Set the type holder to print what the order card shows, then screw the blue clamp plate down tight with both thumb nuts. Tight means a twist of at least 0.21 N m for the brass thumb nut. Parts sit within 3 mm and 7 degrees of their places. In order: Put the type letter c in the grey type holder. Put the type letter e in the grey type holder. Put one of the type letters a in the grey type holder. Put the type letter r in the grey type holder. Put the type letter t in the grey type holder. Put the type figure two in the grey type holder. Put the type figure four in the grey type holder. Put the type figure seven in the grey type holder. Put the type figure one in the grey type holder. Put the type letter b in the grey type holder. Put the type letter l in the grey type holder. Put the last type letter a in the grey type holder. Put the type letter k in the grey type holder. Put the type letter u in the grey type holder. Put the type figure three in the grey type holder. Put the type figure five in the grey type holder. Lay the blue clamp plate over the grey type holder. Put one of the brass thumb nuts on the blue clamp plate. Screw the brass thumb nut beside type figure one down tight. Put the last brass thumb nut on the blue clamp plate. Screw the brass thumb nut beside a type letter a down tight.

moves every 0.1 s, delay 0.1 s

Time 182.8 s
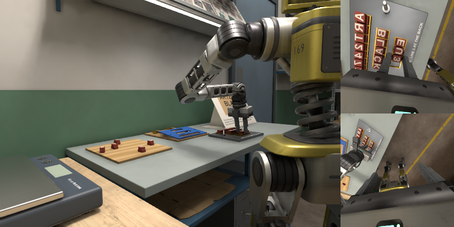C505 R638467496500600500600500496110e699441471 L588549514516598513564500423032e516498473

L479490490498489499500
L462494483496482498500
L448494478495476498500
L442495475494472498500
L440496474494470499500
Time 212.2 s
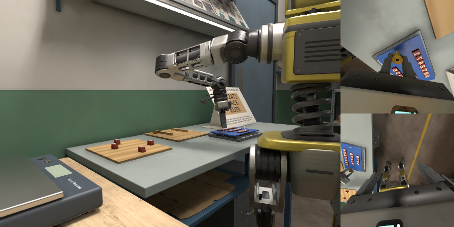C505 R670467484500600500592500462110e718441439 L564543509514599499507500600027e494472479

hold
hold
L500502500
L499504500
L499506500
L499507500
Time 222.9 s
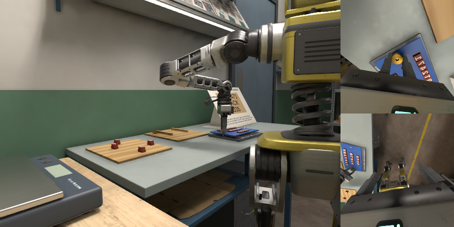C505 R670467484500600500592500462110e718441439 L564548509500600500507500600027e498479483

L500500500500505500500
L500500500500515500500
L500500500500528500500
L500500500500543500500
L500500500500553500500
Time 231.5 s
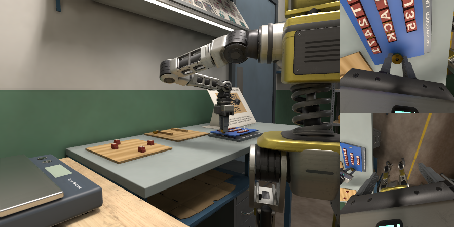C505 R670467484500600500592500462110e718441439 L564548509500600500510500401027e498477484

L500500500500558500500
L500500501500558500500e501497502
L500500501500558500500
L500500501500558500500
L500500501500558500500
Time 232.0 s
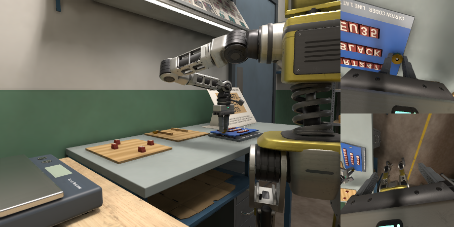C505 R670467484500600500592500462110e718441439 L564548509500600500416500445027e498476484

L500500501500558500500
L500500501500558500500
L500500501500556500500
L500501501500554500500
L500500501500545500500
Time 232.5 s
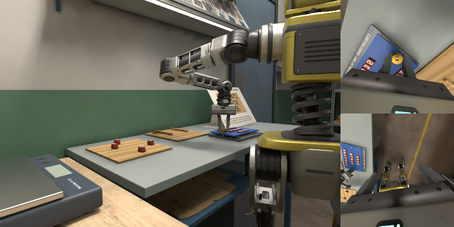C505 R670467484500600500592500462110e718441439 L564548509500600500412500548027e498476484

L500500501500531500500
L500500501500518500500
hold
hold
L500500501500500500500
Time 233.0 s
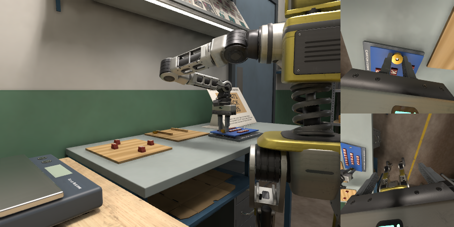C505 R670467484500600500592500462110e718441439 L564548509500600500439500579027e498475485

hold
hold
L500500501500500500514
L500500501500500500510
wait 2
L501500499500494500500
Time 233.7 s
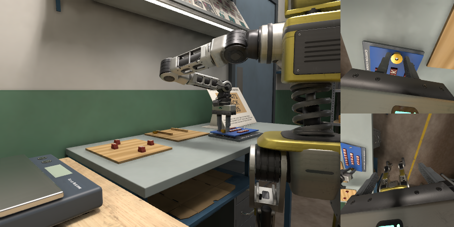C505 R670467484500600500592500462110e718441439 L564548510500600500439500579037e498475485

L501500499500485500500
L500501500500472500500e499496501
L500501500500458500500
L500500500500448500500
L500500500500444500500
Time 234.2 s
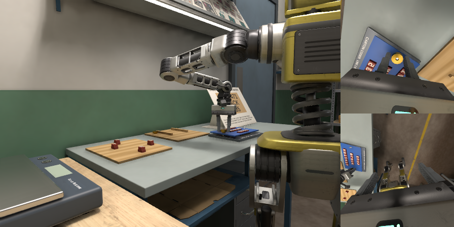C505 R670467484500600500592500462110e718441439 L564548509500600500408500539037e499475485

L500500500500442500500
L500500500500442500500
L500500500500442500500
L500500500500442500500
L500500500500442500500
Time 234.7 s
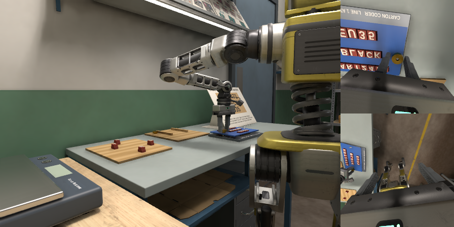C505 R670467484500600500592500462110e718441439 L564548509500600500423500437037e499476484

L500500500500442500500
L500500500500442500500
L500500500500443500500
L500500500500443500500
L500500500500442500500
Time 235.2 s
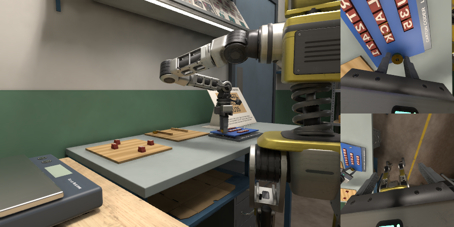C505 R670467484500600500592500462110e718441439 L564548509500600500520500402037e498477484

L500500500500442500500e499498500
L500500500500442500500
L500499500500442500500
L500500500500442500500
L500500500500442500500
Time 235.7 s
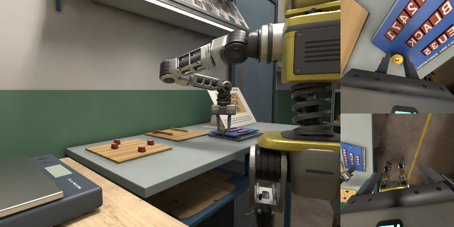C505 R670467484500600500592500462110e718441439 L564548509501600500596499474037e498477483

L500500500500442501500
L500500500500442501500
L500500500499442500500
L500500500500444499500
L500500500500447500500
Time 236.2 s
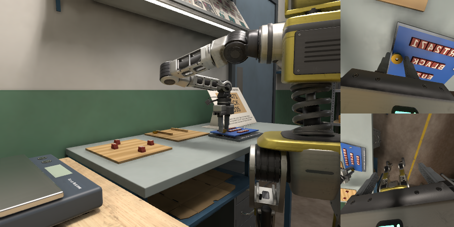C505 R670467484500600500592500462110e718441439 L564548509500600500568500574037e498479483

L500500500500455500500
L500501500499468500500e500498501
L500500500500482500475
L500500500500493500500
hold
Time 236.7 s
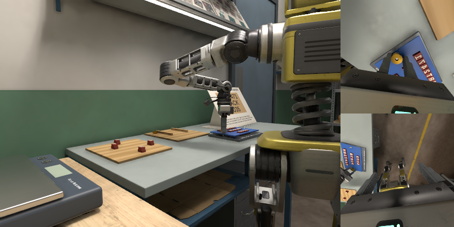C505 R670467484500600500592500462110e718441439 L564548509500600500513500599027e498479483

hold
L500500500500505500500
L500500500500514500500
L500500500500528500500
L500500500500543500500
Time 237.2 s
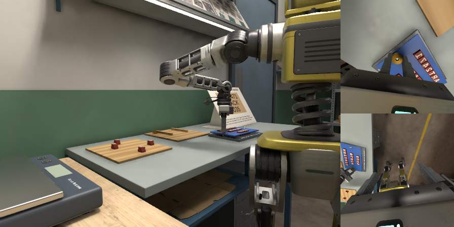C505 R670467484500600500592500462110e718441439 L564548509500600500527500596027e498479483

L500500500500552500500
L500500500500556500500
L500500500500558500500
L500500500500558500500
L500500500500558500500
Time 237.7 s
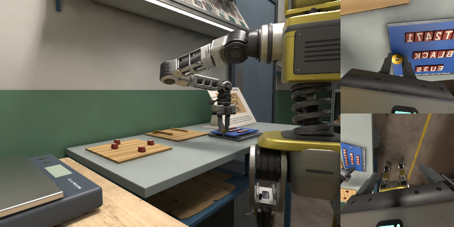C505 R670467484500600500592500462110e718441439 L564548509500600500596500528027e498478483

L500500500500558499500
L500500500500558499500
L500500500500558500500
L500500500500558499500
L500500500500558499500
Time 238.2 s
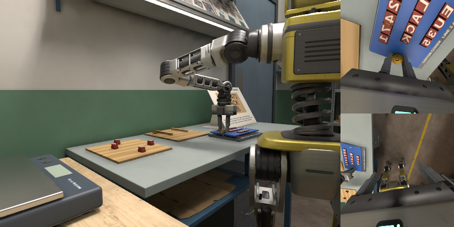C505 R670467484500600500592500462110e718441439 L564548509500600500569500428027e498478484

L500500500500558500500e500496502
L500500500500558500500
L500500500500558500500
L500500500500558500500
L500500500500558500500
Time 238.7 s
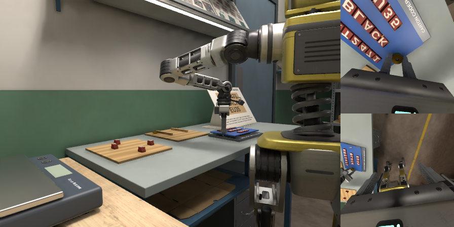C505 R670467484500600500592500462110e718441439 L564549509500600500467500405027e498477484

L500500500500558500500
L500500500500558500500
L500500501500558500500
L500500501500558500500
L500500501500558500500
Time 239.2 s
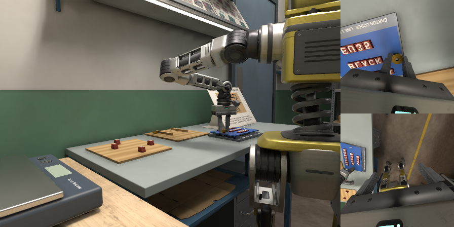C505 R670467484500600500592500462110e718441439 L564549509500600500401500486027e498476484

L500500500500556500500
L500500500500554500500
L500500500500545500500e501496502
L500500501500531500500
L500500501500518500500
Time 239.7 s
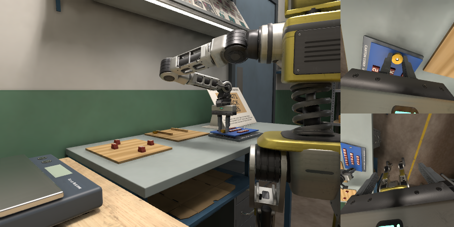C505 R670467484500600500592500462110e718441439 L564549509500600500431500572027e499475485

hold
L500500500500502500500
hold
hold
L500500501500499500514
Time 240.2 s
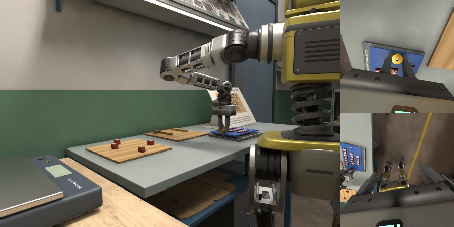C505 R670467484500600500592500462110e718441439 L564549509500600500439500579027e499475485

L500500501500499500510
hold
hold
L500500499500495500500
L500500499500486500500
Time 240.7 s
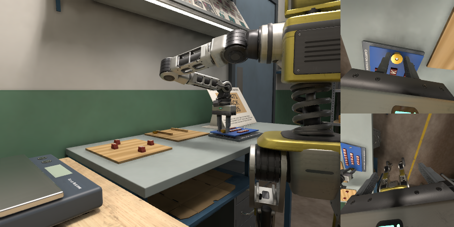C505 R670467484500600500592500462110e718441439 L564549509500600500438500578037e499475485

L500500500499473500500
L500500500499458500500
L500500500500448500500
L500500500500444500500
L500500499500442500500
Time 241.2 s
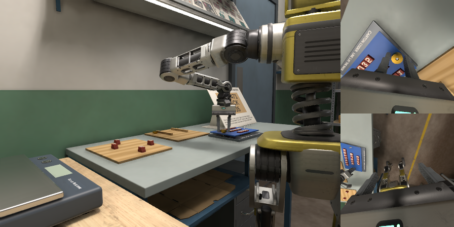C505 R670467484500600500592500462110e718441439 L564549510500600500402500519037e499475485

L500500499500442500500
L500500500500442500500
L500500500500442500500
L500500500500442500500
L500500500500442500500e501499501
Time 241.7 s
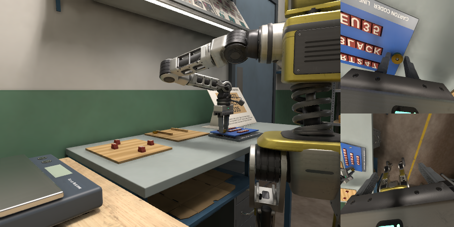C505 R670467484500600500592500462110e718441439 L564549509500600500438500421037e498476484

L500500501500442500500
L500500501500442500500
L500501500500443500500
L500500500500443500500
L500500500500442500500
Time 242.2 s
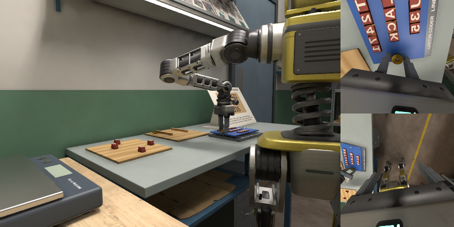C505 R670467484500600500592500462110e718441439 L564549509500600500541500409037e498477484

L500500499500442500500
L500500500500442500500
L500500500500442500500
L500500500499442500500
L500500500499442500500e500499501
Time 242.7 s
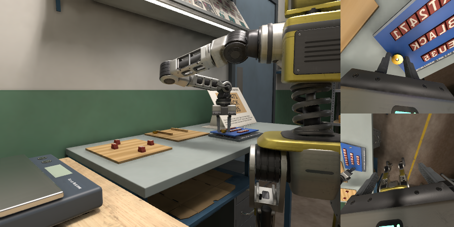C505 R670467484500600500592500462110e718441439 L564549509500600500600500495037e498478483

L500500500500442500500
L500500500500442501500
L500500500500444500500
L500500500500446500500
L500500500500455500500
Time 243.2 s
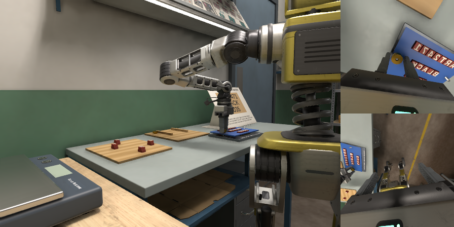C505 R670467484500600500592500462110e718441439 L564549509500600500552500586037e498479483

L500500500499469500500
L500500500500482500475
L500500500500493500500
hold
hold
